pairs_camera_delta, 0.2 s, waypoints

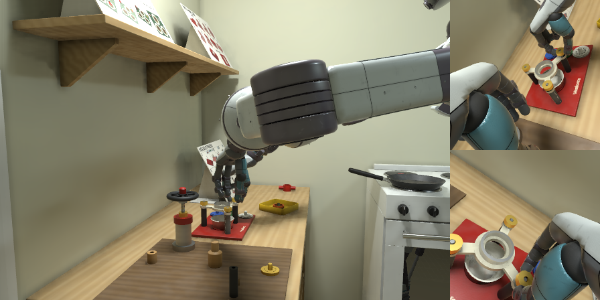R 38 179 1401, 2 99 13, -95 -2 30, 9, tips 22 37 153, 23 78 155, 8 54 80. L 20 134 1137, 1 99 12, 52 10 -85, 49, tips 21 -23 153, 30 -93 155, 6 -93 154. Base. Camera 457, -1 -99 -12

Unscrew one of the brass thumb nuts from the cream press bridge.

R: position x=+1 y=+1 z=+0 rotation rx=-1.1 ry=-18.9 rz=-2.0 grip=-9 thumb thumb_x=+1 thumb_y=+11 thumb_z=-3 index index_x=+2 index_y=-13 index_z=-4 middle middle_x=+0 middle_y=+2 middle_z=-2 | L: position x=+0 y=+0 z=+0 grip=+1 thumb thumb_x=+0 thumb_y=+0 thumb_z=+0 index index_x=+0 index_y=+1 index_z=+0 middle middle_x=+0 middle_y=+1 middle_z=+0 | base forward=+0 left=+0 turn_left=+0.0
